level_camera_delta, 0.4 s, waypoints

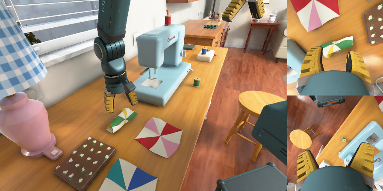R 338 88 603, 0 100 0, -96 0 -28, 87. L -89 317 438, 5 100 -1, -90 5 -44, 57. Camera 402, -2 54 84, 100 4 0

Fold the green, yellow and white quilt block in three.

R500500500 L495506513501551494499
